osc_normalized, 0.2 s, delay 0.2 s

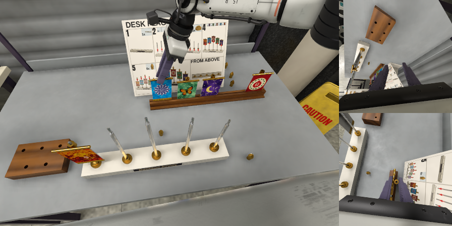R 580 -55 151, 1 34 -94, 100 -4 0, 22. L 462 411 263, 42 -53 -74, 78 62 0, 51. Base. Head -10 55. Camera 141 -12 551, 56 -10 -82, -17 -99 0

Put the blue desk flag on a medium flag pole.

[0.000, 0.002, 0.026, 0.000, 0.000, 0.000, 0.99, 0.000, 0.000, 0.000, 0.000, 0.000, 0.000, 0.21, 0.000, 0.000, 0.000, 0.000, 0.000]
